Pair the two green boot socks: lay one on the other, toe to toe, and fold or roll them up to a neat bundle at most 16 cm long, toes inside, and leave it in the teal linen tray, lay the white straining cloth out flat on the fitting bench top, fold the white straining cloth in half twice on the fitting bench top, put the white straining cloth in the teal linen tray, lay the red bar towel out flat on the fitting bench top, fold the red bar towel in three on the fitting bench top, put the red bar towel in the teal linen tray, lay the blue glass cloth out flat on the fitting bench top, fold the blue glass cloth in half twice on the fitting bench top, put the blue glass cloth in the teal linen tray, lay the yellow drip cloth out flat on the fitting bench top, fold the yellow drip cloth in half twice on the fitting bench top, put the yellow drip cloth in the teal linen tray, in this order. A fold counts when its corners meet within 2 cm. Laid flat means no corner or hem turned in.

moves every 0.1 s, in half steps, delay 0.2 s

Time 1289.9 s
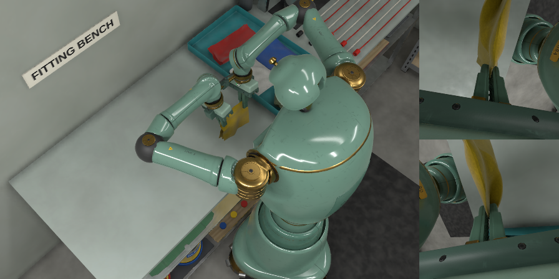C561 R539848477509596475430524567004e596783531 L519848458524597492569478431004e468792398

hold
hold
hold
hold
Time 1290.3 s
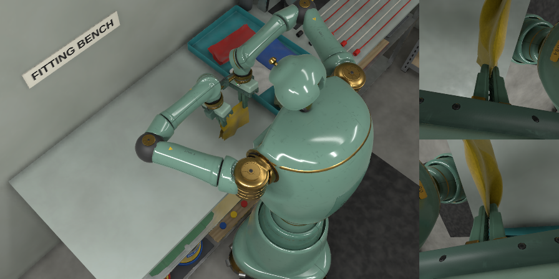C561 R539848477509596475430524567004e596783531 L519848458524597492569478431004e468792398

hold
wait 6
B500498500
B500493500
B500485500
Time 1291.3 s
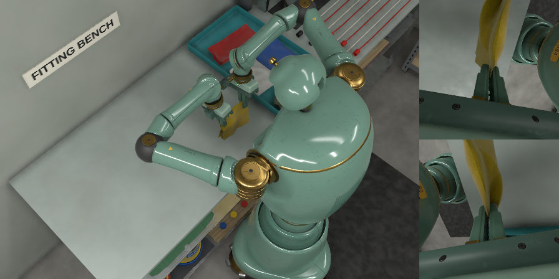C561 R539848477509596475430524567004e596783531 L519848458524597492569478431004e468792398

B500477500
B500470500
B500463500
B500456500
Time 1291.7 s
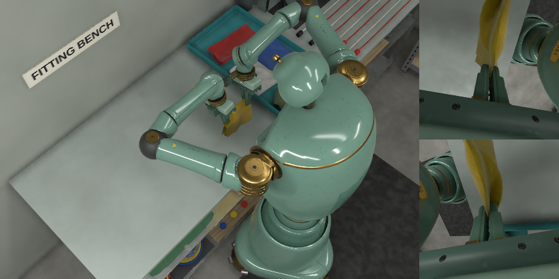C561 R543848482509597475430524567004e600783535 L523848462524597493569478431004e472792402

B500450500
B500445500
B500441500
B500438500
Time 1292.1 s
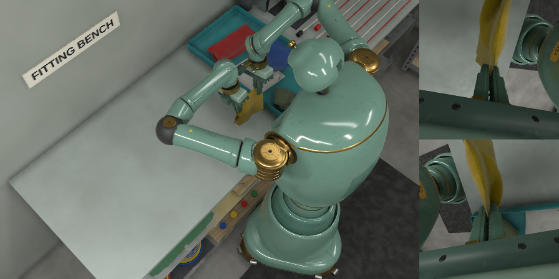C561 R555848495509597475430524567004e613783549 L535848476524597492569478431004e485792415

B500436500
B500434500
B500433500
B500435500
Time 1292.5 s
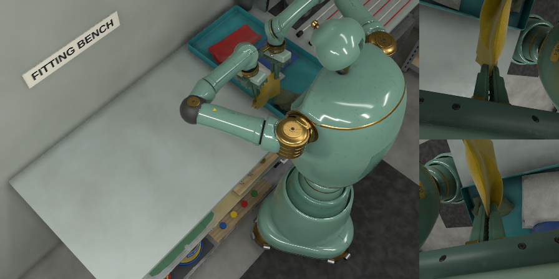C561 R573848514509596475430524567004e631783568 L553848495524597492569478431004e503792435

B500436500
B500439500
B500443500
B500447500
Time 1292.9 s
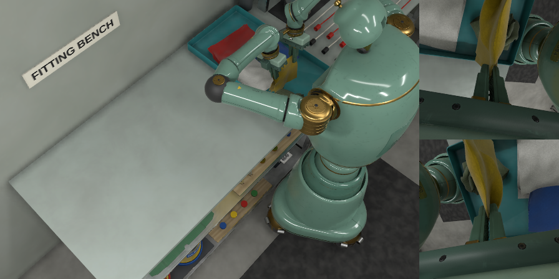C561 R593848535509596475430524567004e650783588 L573848516524597492569478431004e522792455

B500452500
B500458500
B500466499
B500473499
